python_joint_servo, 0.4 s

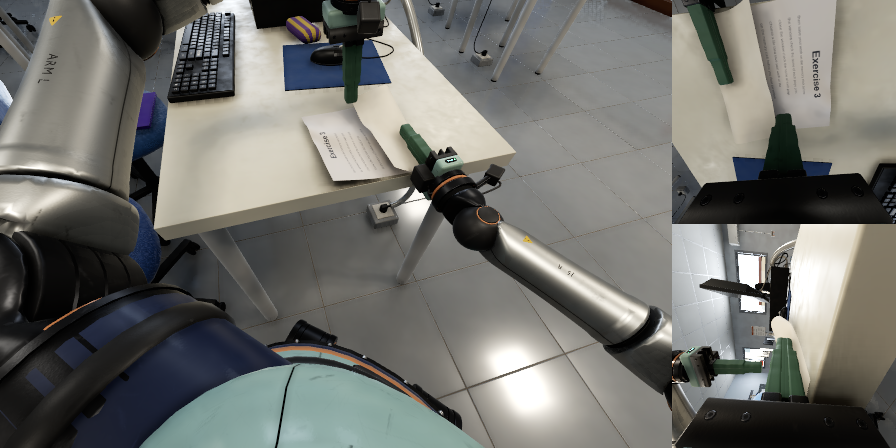R joints 59 19 -81 96 -28 -26 -1, 544 130 755, 67 74 0, 0 1 -100, 0. L joints 107 39 -92 78 -82 99 -96, 522 241 809, 7 1 -100, -71 71 -4, 0. Torso joints 76. Camera 102 35 1084, 49 27 -83, 49 -87 0
right.servo_j([1.036, 0.330, -1.417, 1.667, -0.484, -0.458, -0.017])
right.gripper.move(0.000)
left.servo_j([1.875, 0.676, -1.600, 1.355, -1.424, 1.736, -1.670])
left.gripper.move(0.000)
torso.move(0.076)

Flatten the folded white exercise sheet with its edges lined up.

right.servo_j([1.019, 0.327, -1.408, 1.660, -0.506, -0.450, -0.011])
left.servo_j([1.832, 0.425, -1.606, 0.955, -1.526, 1.628, -1.813])
